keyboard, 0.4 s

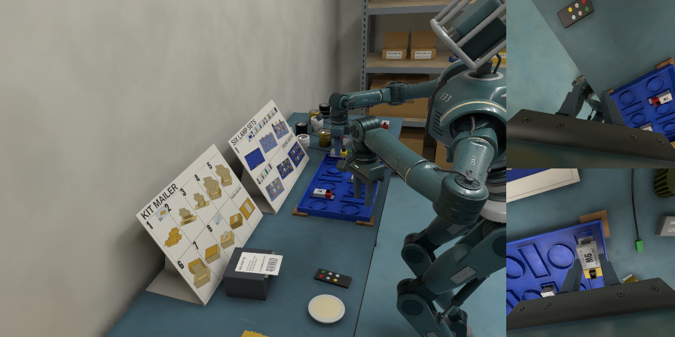R 277 743 1490, 0 100 0, 38 0 92, 32. L 246 633 961, 0 100 0, -39 0 92, 39. Base. Camera 1605, -5 47 88, 100 10 0

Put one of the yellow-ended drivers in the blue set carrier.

R> a3 f13 s3 x6
